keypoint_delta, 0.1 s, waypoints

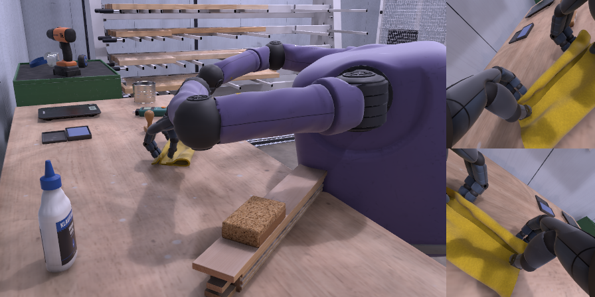R -138 361 1179, -3 100 -6, -100 -3 4, 27, tips 17 20 106, 26 63 106, 7 63 106. L -158 362 1029, 0 100 7, 97 2 -25, 23, tips 17 -21 106, 26 -59 107, 7 -59 107. Camera 389, 0 32 95, 100 0 0

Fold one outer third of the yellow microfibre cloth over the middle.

R504500500475501500509500499t500505500i500494500m500494500 L502502499484501504503499499t500496500i500505500m500505500
